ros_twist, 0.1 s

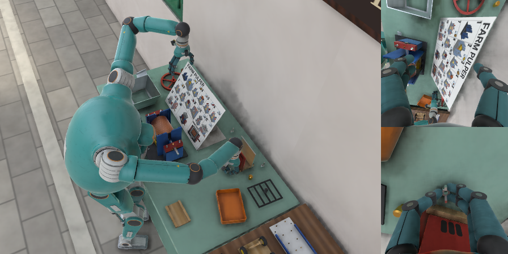R 576 -40 23, 0 0 -100, -76 65 0, 6, tips 0 -12 145, 12 11 146, -12 11 147. L 336 406 349, 0 0 -100, 82 57 0, 116, tips 0 67 145, 12 -66 146, -12 -66 146. Base. Camera 266 -1008 1581, 6 63 -77, 100 -5 4

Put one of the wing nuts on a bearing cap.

right_twist: {linear: {x: -0.007, y: 0.008, z: 0.081}, angular: {x: -0.02, y: 0.03, z: -0.04}}
right_gripper: {position: 0.000}
right_thumb: {thumb_x: 0.000, thumb_y: 0.000, thumb_z: 0.000}
right_index: {index_x: 0.000, index_y: 0.000, index_z: 0.000}
right_middle: {middle_x: 0.000, middle_y: 0.000, middle_z: 0.000}
left_twist: {linear: {x: 0.000, y: 0.000, z: 0.000}, angular: {x: 0.00, y: 0.00, z: 0.00}}
left_gripper: {position: 0.117}
left_thumb: {thumb_x: 0.000, thumb_y: 0.000, thumb_z: 0.000}
left_index: {index_x: 0.000, index_y: 0.000, index_z: 0.000}
left_middle: {middle_x: 0.000, middle_y: 0.000, middle_z: 0.000}
cmd_vel: {linear: {x: 0.000, y: 0.000}, angular: {z: 0.00}}
